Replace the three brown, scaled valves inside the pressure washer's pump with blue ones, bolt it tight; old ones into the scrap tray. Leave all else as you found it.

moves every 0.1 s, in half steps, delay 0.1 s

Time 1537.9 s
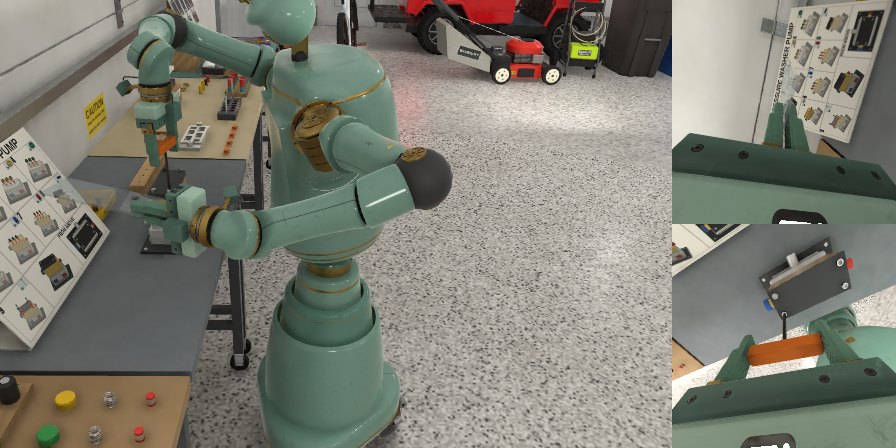C530 R413627535502600499520501598079e402573607 L419619464406501535501600500005e537592444

hold
R502508502500508500500
R502506502500510500500
R500506500502508498500
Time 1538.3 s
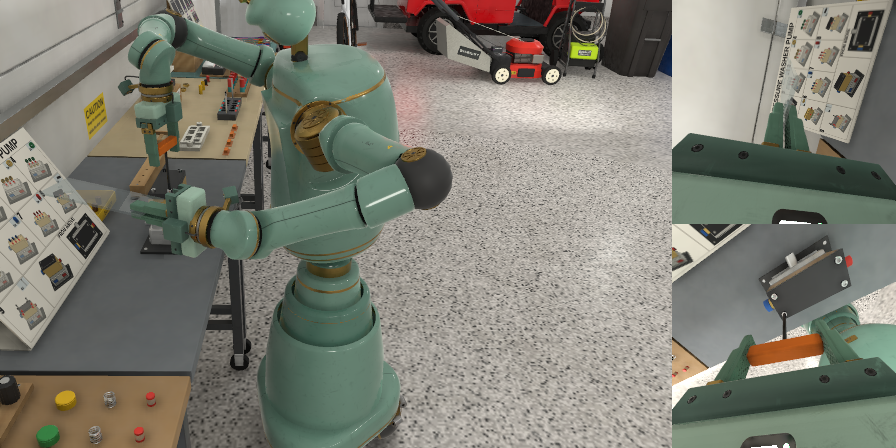C530 R413627535501600499524501597079e402573607 L419619464406501535501600500005e537592444

R500506500502506498500
hold
R502508502500504500500
R502508502500506500500
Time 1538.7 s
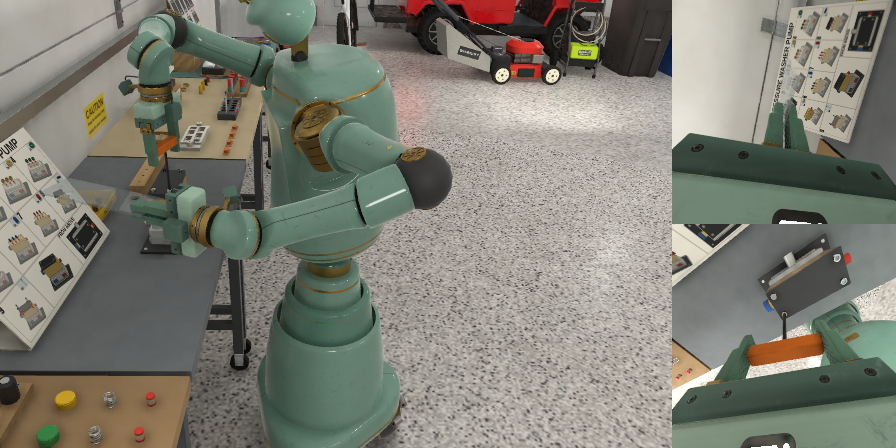C530 R413627535501600499527500596079e402573607 L419619464406501535501600500005e537592444

R502506502500508500500
R500506500502508498500
R500506500502508498500
R502506502500508500500
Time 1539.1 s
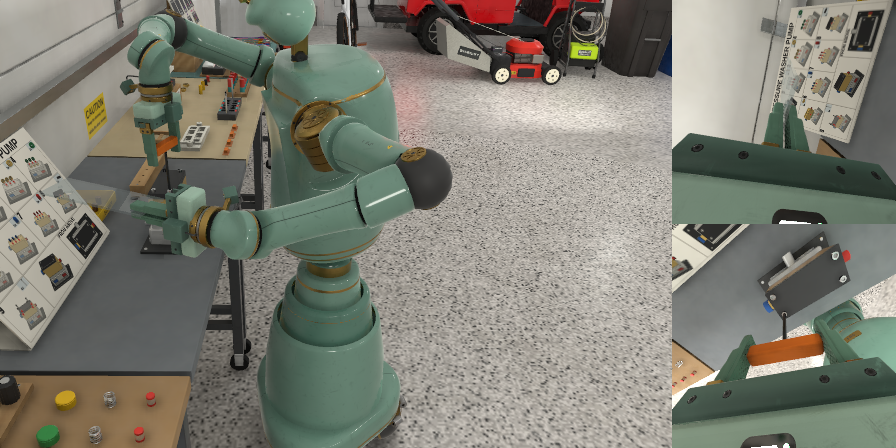C530 R413627535502600499530500595079e402573607 L419619464406501535501600500005e537592444

R502508502500506500500
R502508500502506500500
R502506500
R500506502500504498500
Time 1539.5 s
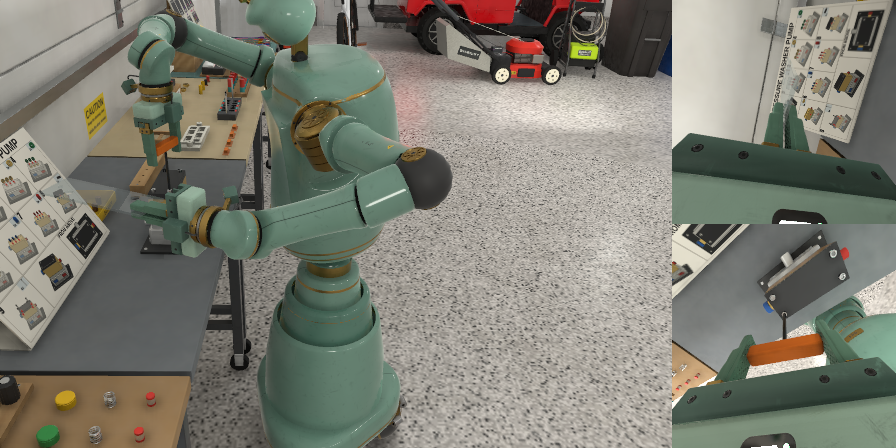C530 R413627535501600499534500594079e402573607 L419619464406501535501600500005e537592444

R500506502500506498500
hold
R502508502500506500500
hold
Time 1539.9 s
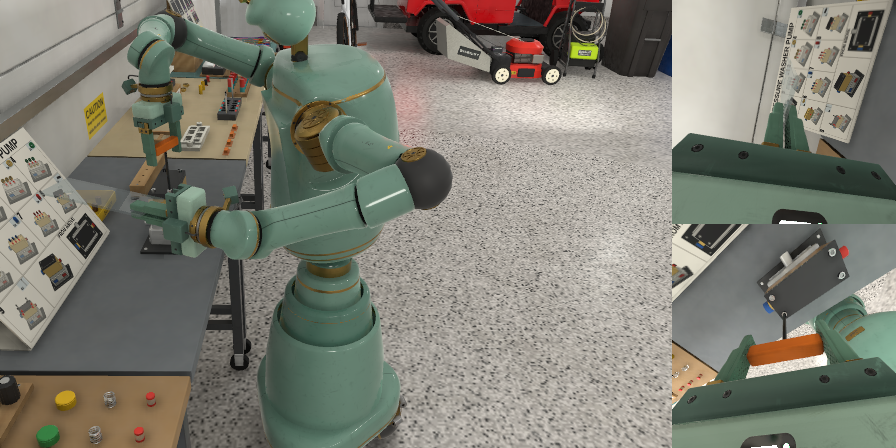C530 R413627535502600499536501593079e402573608 L419619464406501535501600500005e537592444

R502506502500504500500
R502506502500506500500
R500506500502508498500
R500506500502510498500
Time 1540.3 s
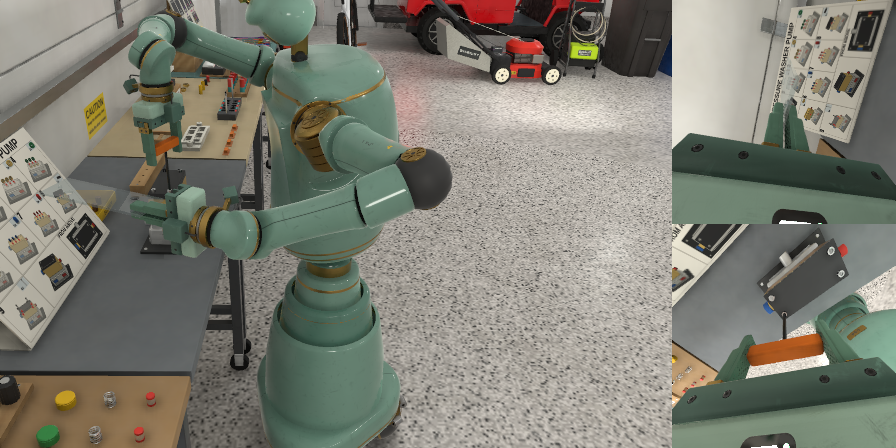C530 R413627535501600499538501593079e402573608 L419620464406501535501600500005e537592444

R500498500500498500500
hold
hold
hold
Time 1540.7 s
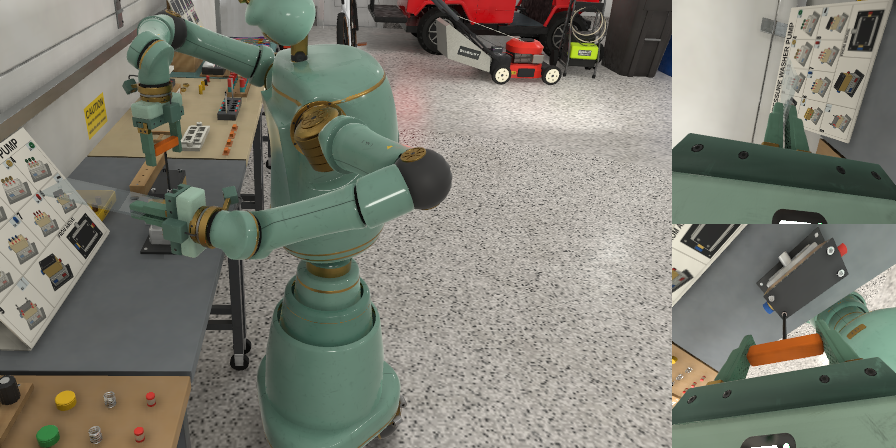C530 R413627535502600499538500593079e402573608 L419620464406501535501600500005e537592444

hold
R502498502500498502500
R502498502500496502500
R500498502500494500500
R500498502500494500500
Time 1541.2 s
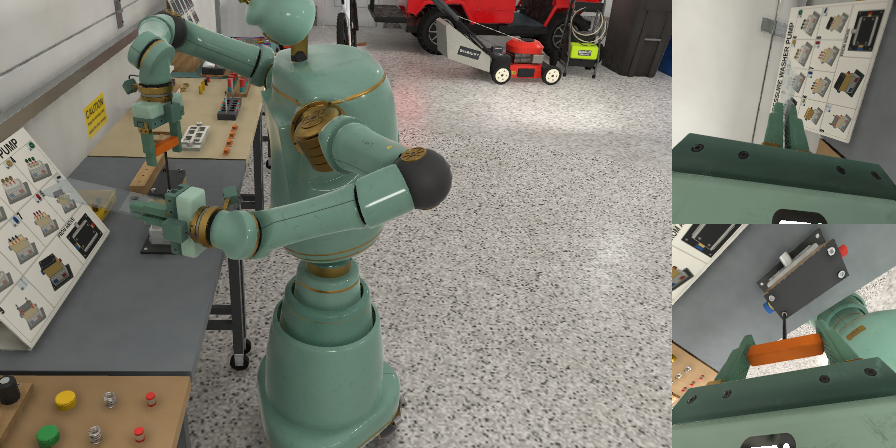C530 R413627535501600499536501593079e402573608 L419620464406501535501600500005e537592444

R500498502500494500500
R502500502500494502500
R502500502500492502500
R500500502500492500500
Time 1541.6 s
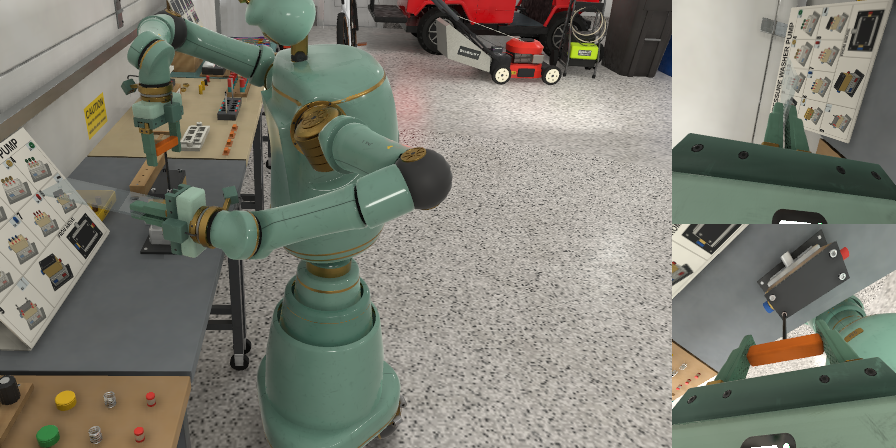C530 R413627535501600499533501594079e402573608 L419619464406501535501600500005e537592444

R500500502500494500500
R500500502500494500500
R500500502500494500500
R500500502500496500500
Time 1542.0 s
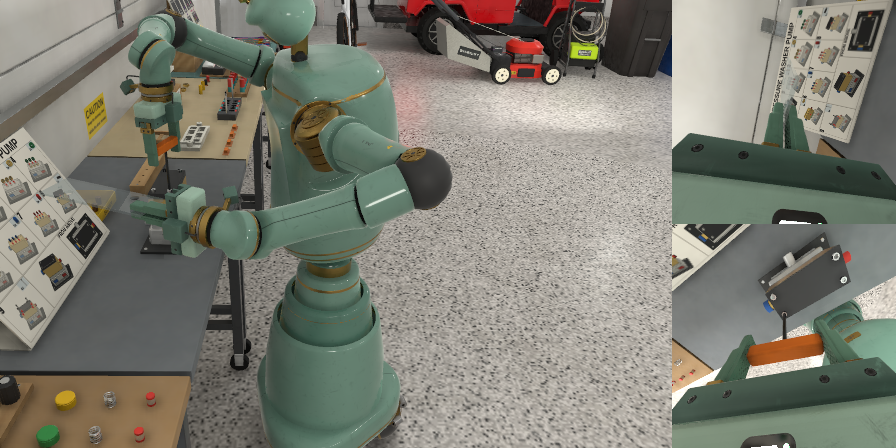C530 R413627535501600499528501596079e402573608 L419619464406501535501600500005e537592444

hold
R500500500502498500500
hold
hold
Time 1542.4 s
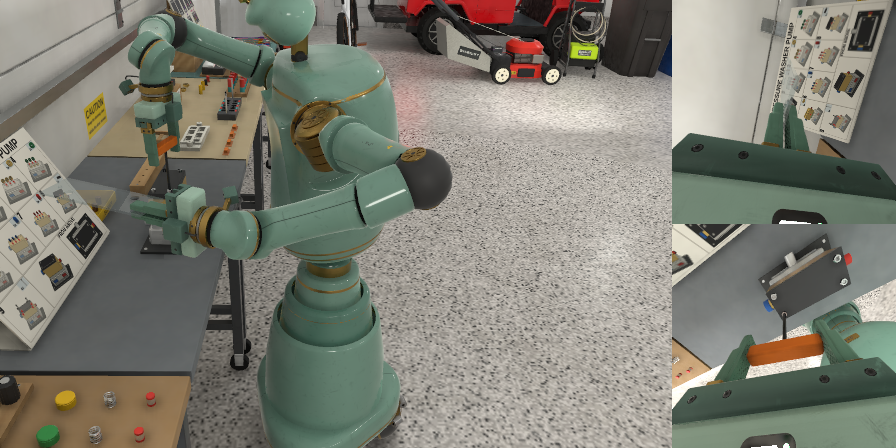C530 R413627535501600499525501597079e402573608 L419619464406501535501600500005e537592444

hold
R500500500500498500500
R500500500500496500500
R502500500500494502500
R502500500500492502500
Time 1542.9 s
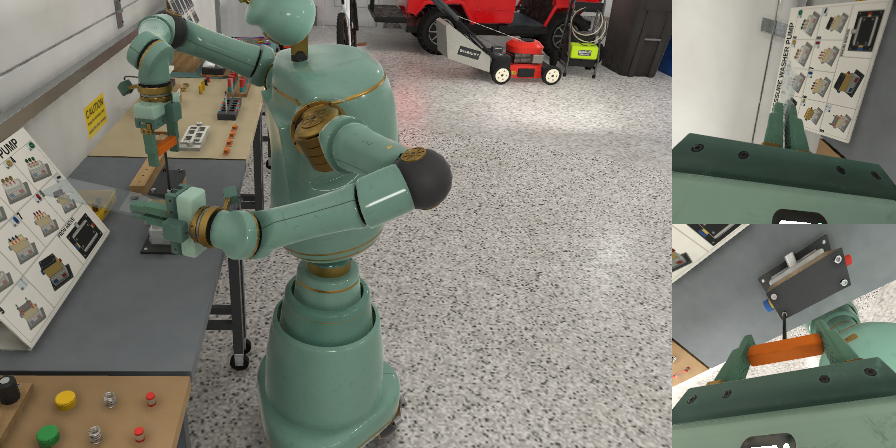C530 R413627535502600499524500597079e402573607 L419619464406501535501600500005e537592444

R500500500500494500500
R502500502498494500500
R502498502498494500500
R502498502500494500500
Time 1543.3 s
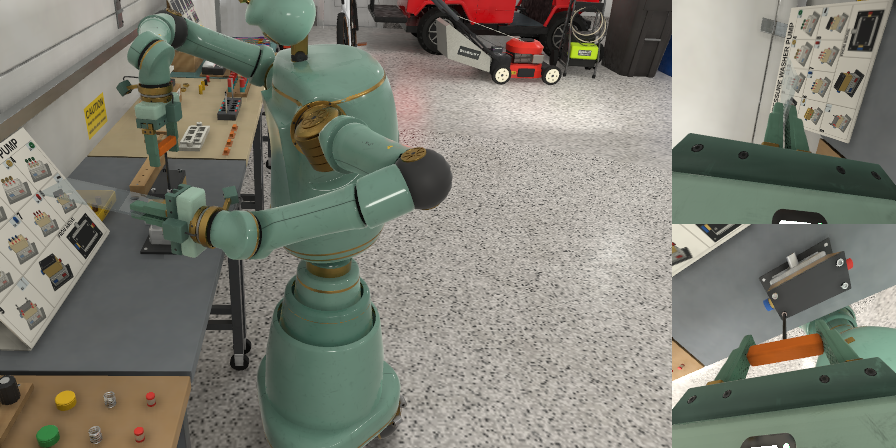C530 R413627535501600499519501598079e402573607 L419620464406501535501600500005e537592444

R500498502500494498500
R500498502500494498500
R500496502500496500500
hold
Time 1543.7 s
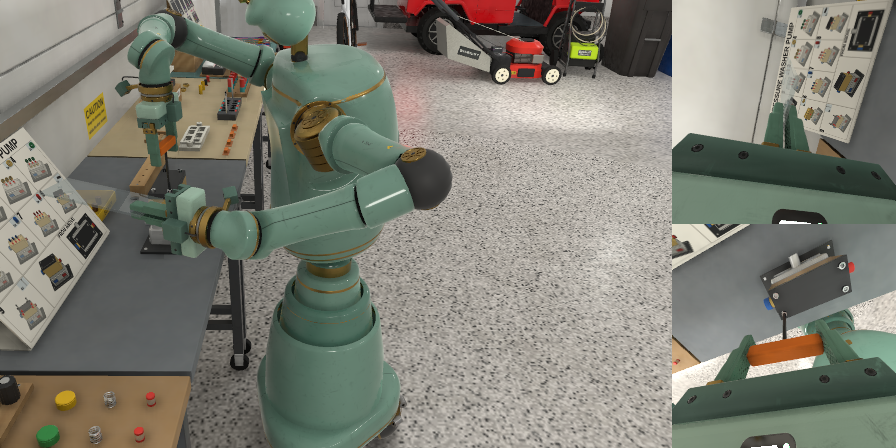C530 R413626535502600499514501599079e402573608 L419620464406501535501600500005e537592444

R500494502
R500492502
R500492502
R502494500
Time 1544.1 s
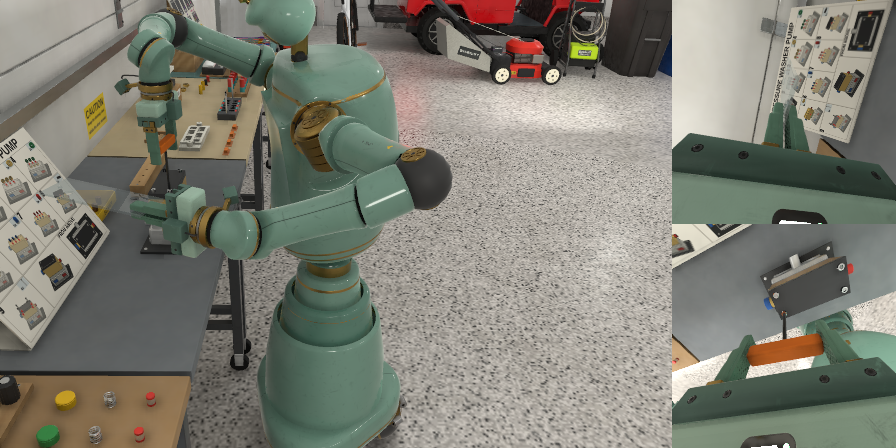C530 R413625535501600499514501599079e402572608 L419620464406501535501600500005e537592444

R502492500
R500492500
hold
hold
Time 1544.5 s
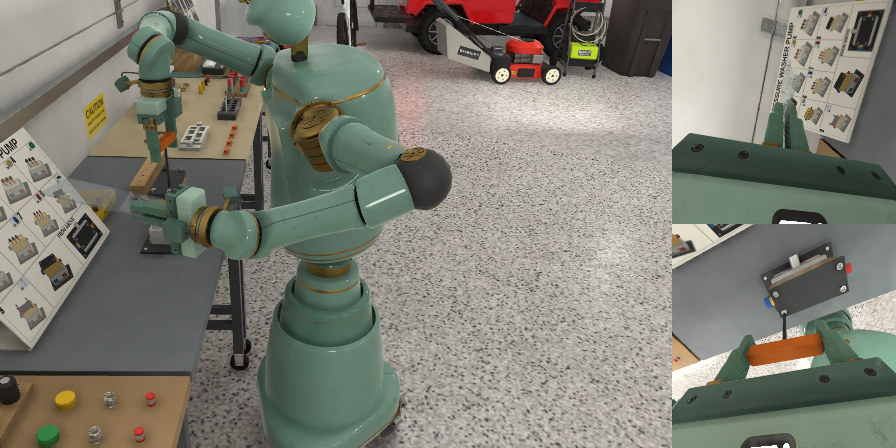C530 R413624535501600499514501599079e403571608 L419620464406501535501600500005e537592444

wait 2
R496498501
R490498500
R482496499
R475496499502502500500
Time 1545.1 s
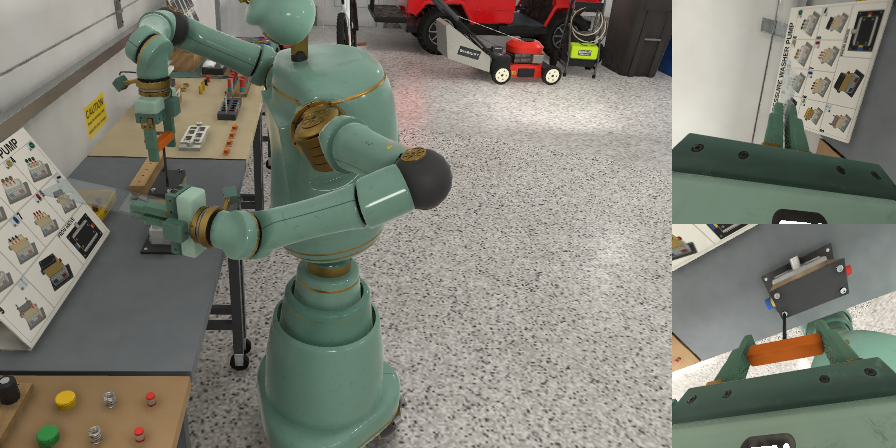C530 R412624535501600499514501599079e403571608 L419620464406501535501600500005e537592444

R471500497
R473504497
R480506500
R488504500
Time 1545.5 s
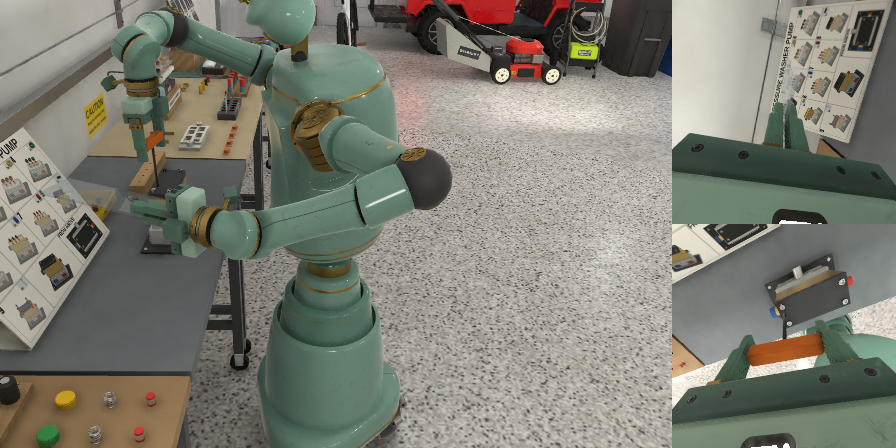C530 R406624534502600500514500599079e403571607 L419620464406501535501600500005e537592444

R496502501500502502500
hold
R502498500
hold
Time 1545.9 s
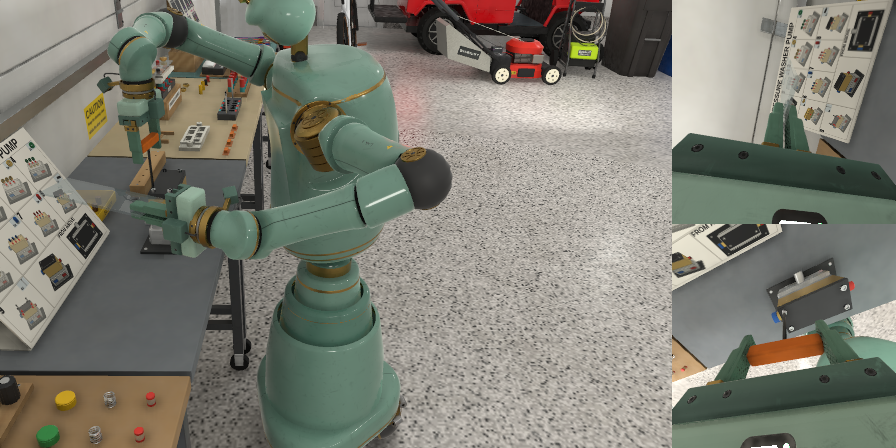C530 R404625534501600500515500599079e403572607 L419620464406501535501600500005e537592444

hold
hold
R500500502
hold
R500500502
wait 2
R502502502
R500504502
R500504500
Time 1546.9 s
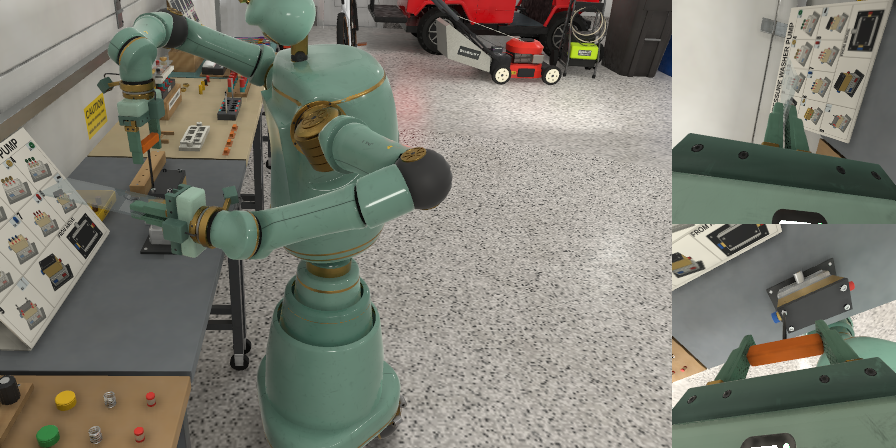C530 R404625534501600500515500599079e403572607 L419620464406501535501600500005e537592444

R500504500
R502504502
R502504502
hold
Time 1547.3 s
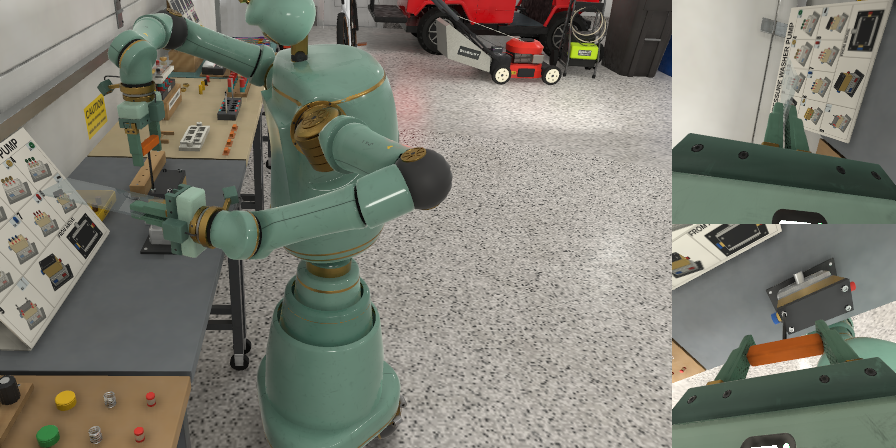C530 R404627534501600500515500599079e402573607 L419620464406501535501600500005e537592444

hold
R498502502500502498500
R498504502500506498500
R500506502500508500500
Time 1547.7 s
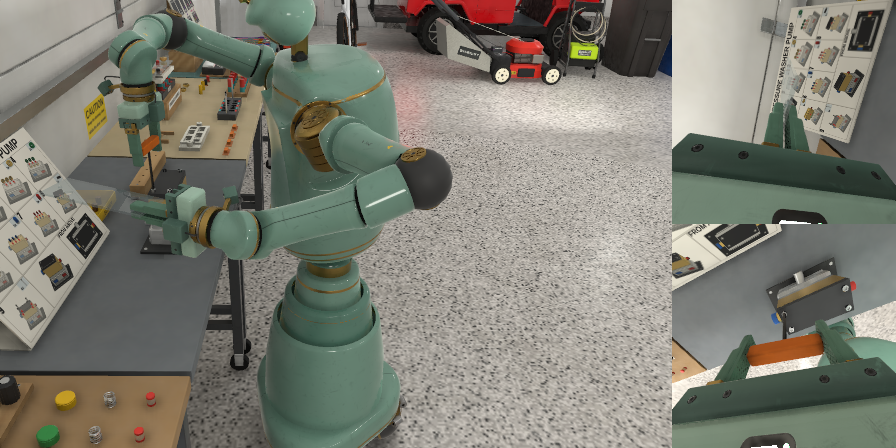C530 R404627535501600499516500599079e402573607 L419620464406501535501600500005e537592444

R502506502500508502500
R500506502500510500500
R498508500502510498500
R500508500502510500500
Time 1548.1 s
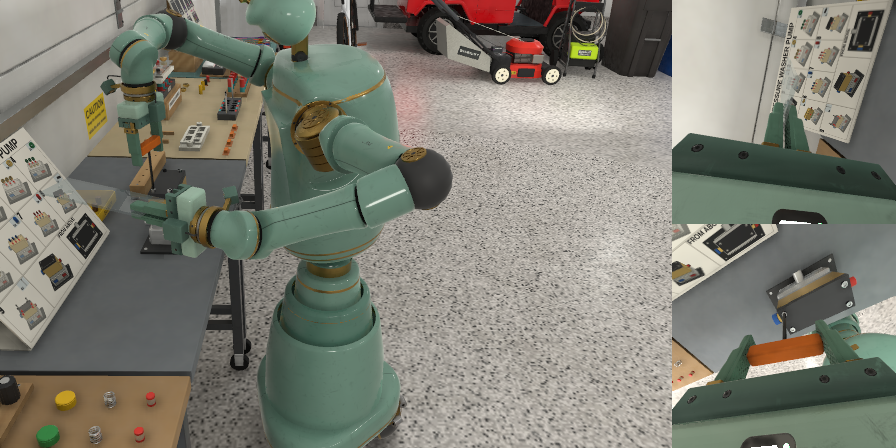C530 R404627535501600499523501597079e402573608 L419620464406501535501600500005e537592444

R500506502500510500500
R500506502500510500500
R500508502500508500500
R500508500502508500500
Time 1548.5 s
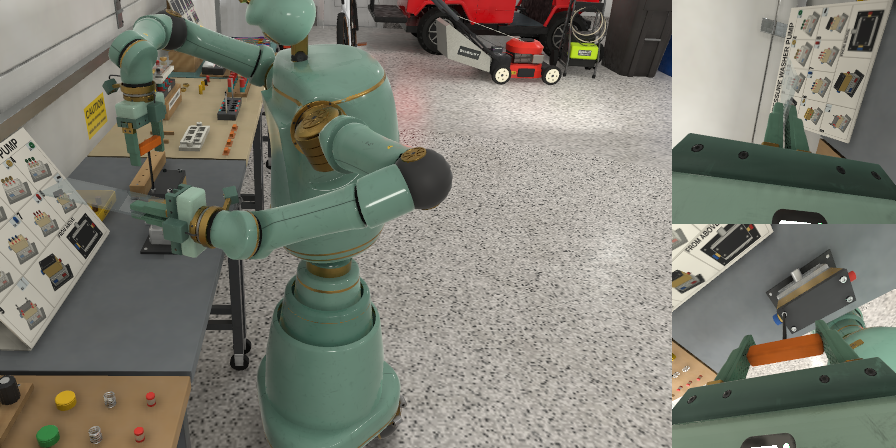C530 R404627535501600499530501596079e402573608 L419620464406501535501600500005e537592444

R500508500502510500500
R500506502500512500500
R500508502500510500500
R500508502500510500500
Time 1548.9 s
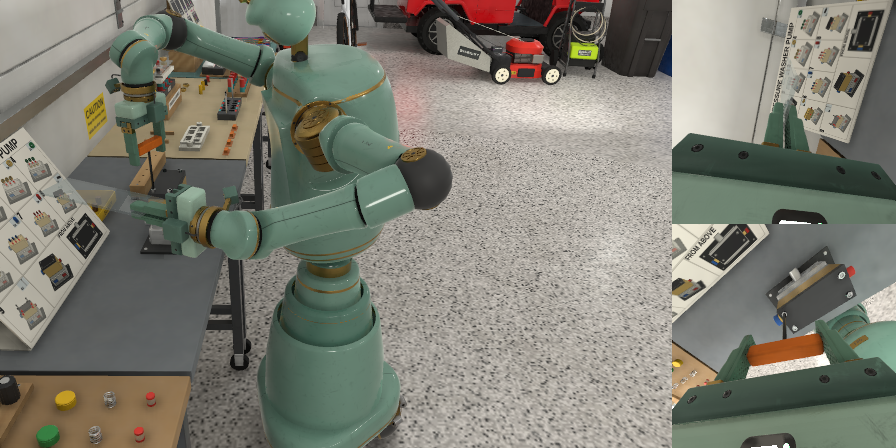C530 R404627535501600499536501593079e402573608 L419620464406501535501600500005e537592444

R500506500502510500500
R500506500502510500500
hold
R500508502500506500500
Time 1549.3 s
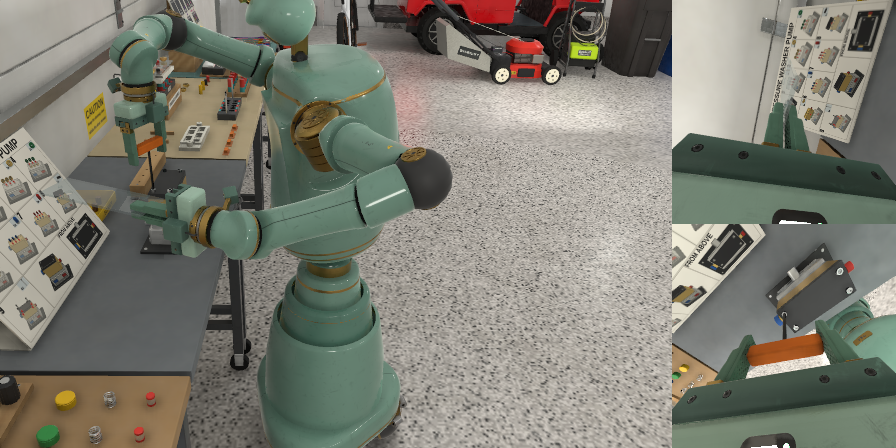C530 R404627535501600500541500591079e402573607 L419619464406501535501600500005e537592444

hold
R498508502500504498500
R500508502500504500500
R500508500502506500500
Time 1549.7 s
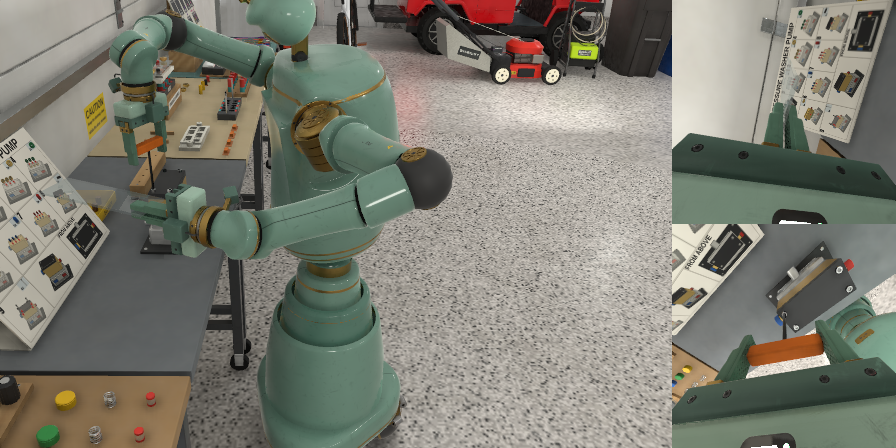C530 R404627535501600499543501590079e402573608 L419619464406501535501600500005e537592444

R500506500502508500500
R500508502500510500500
R500508502500508500500
hold
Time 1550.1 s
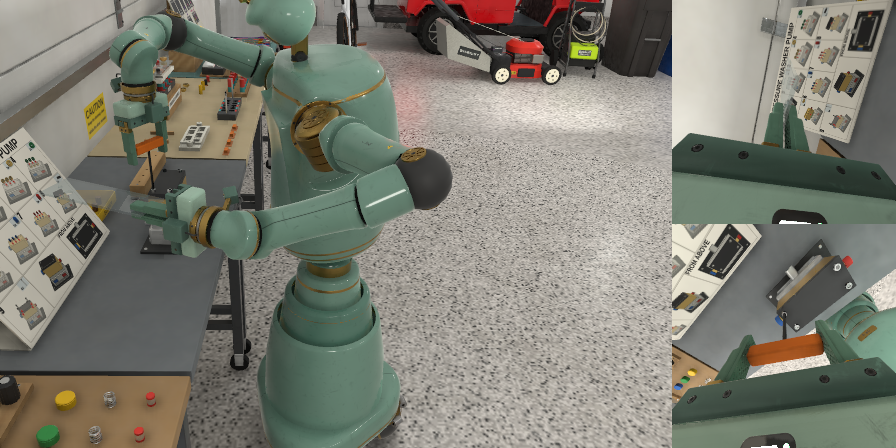C530 R404627535501600499547501588079e402573608 L419619464406501535501600500005e537592444

R500506500502504500500
R500506500502506500500
R500508502500506500500
R500508502500506500500
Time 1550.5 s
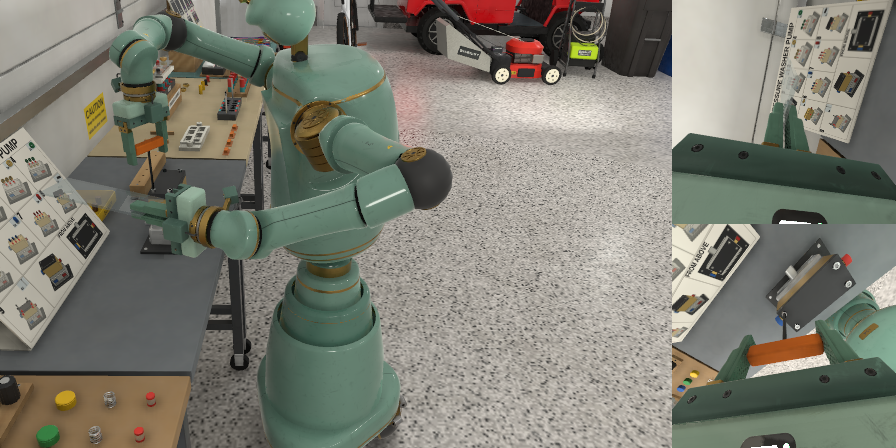C530 R404627535501600499549500587079e402573608 L419619464406501535501600500005e537592444

hold
R500508500502504500500
R500506500502506500500
hold
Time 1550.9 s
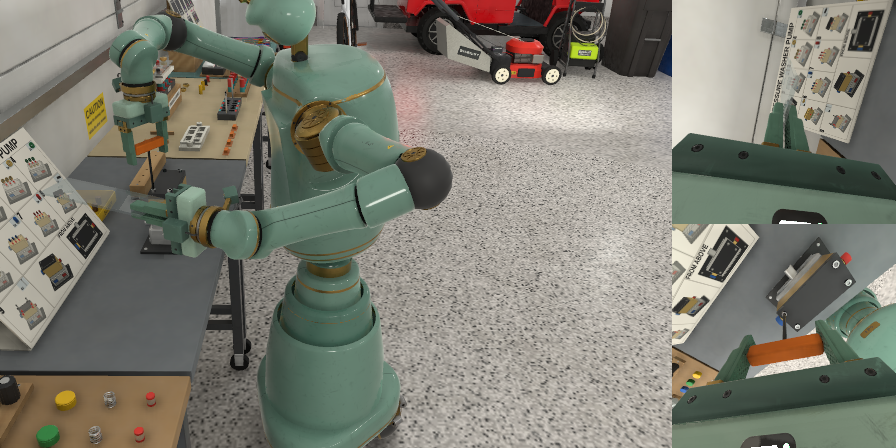C530 R404627535501600499551500586079e402574608 L419619464406501535501600500005e537592444

R500508502500504500500
R500508502500506500500
hold
R500506500502504500500
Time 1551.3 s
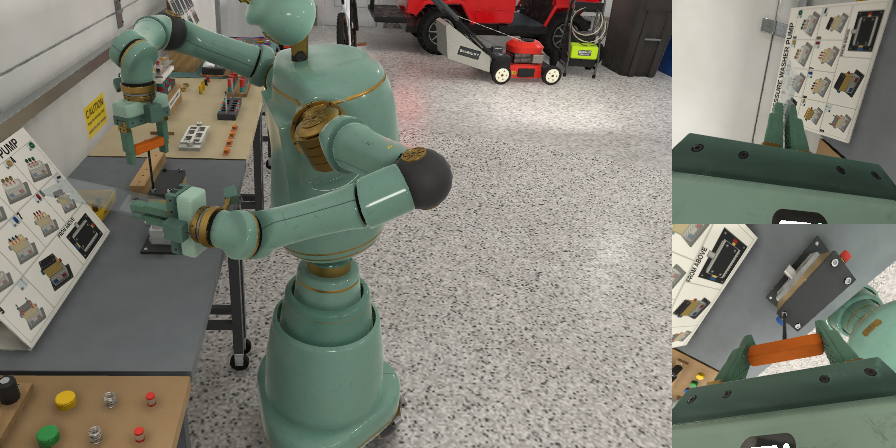C530 R404627535501600499553501584079e402574608 L419619464406501535501600500005e537592444

R500508500502506500500
hold
R500508502500504500500
R500506502500506500500
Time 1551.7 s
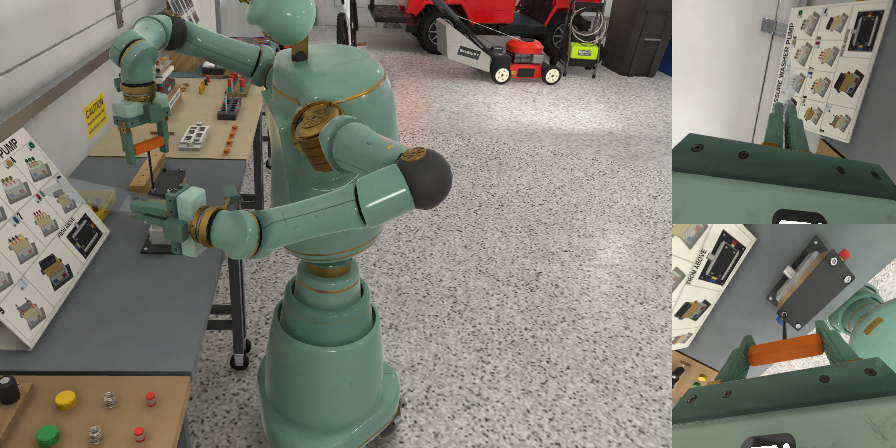C530 R404627535501600499555501583079e402574608 L419619464406501535501600500005e537592444

hold
R500508500502506500500
hold
R500508500502504500500 L500500500
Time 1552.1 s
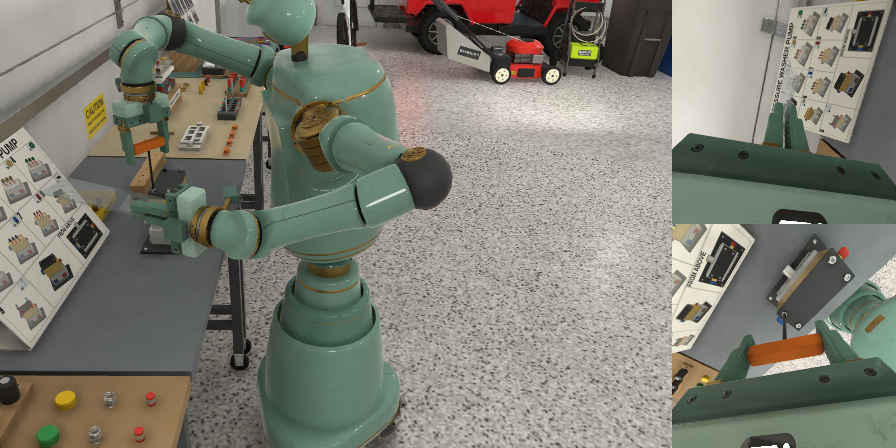C530 R404627535501600499557501582079e401574608 L419619464406501535501600500005e537592444

R500508502500506500500
R500506502500508500500
R500508500502508500500
R500508500502508500500
